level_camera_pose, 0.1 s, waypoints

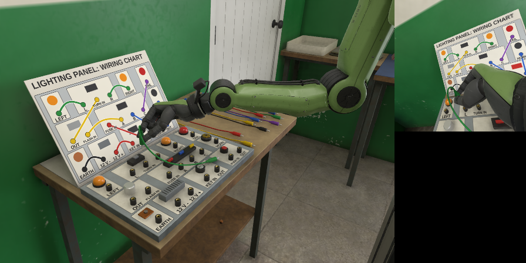R -132 371 679, -62 58 -53, -66 -3 75, 0, tips 15 36 125, 16 58 126, 7 45 63, -10 43 56. Camera 1332, 0 47 88, 100 -1 0
R467593420438558447434497575000t500500500i500500500m500500500r500500500

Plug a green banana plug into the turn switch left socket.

R462597420436556447434495575000t502514495i502484494r500499500
